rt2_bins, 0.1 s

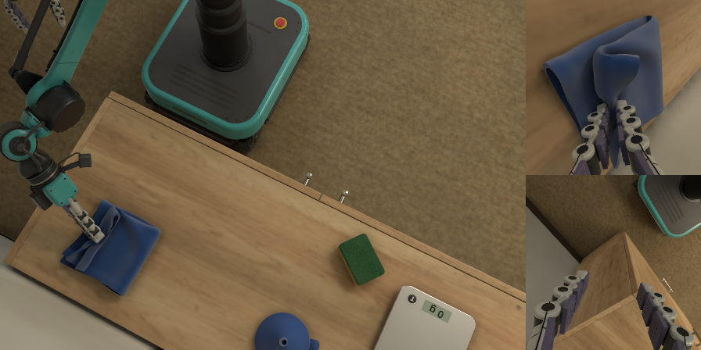R 468 -129 169, 11 10 -99, -65 76 0, 60. L 800 155 37, 31 61 -73, 2 77 64, 8. Camera 809 567 1219, -23 -12 -96, -46 89 0

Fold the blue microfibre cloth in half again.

0 128 128 128 128 128 128 123 128 128 128 128 128 128 198
